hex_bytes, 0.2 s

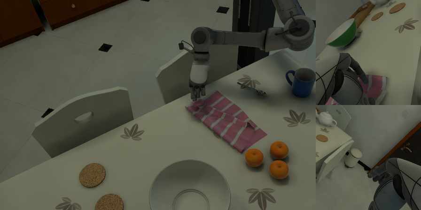R -165 656 1226, 0 100 0, -89 0 -45, 104, tips 9 -10 133, 25 112 135, 7 113 135, -11 113 131. L 22 1003 913, 0 100 0, 22 0 97, 19, tips 16 -27 122, 17 -76 124, 7 -47 80, -11 -44 71. Camera 1057, -10 75 65, 99 13 0

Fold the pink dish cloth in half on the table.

8008008008008008000008008008008008008008008008008008008008327BB8D17FA8018C5D24800800800800800800800800800800800800
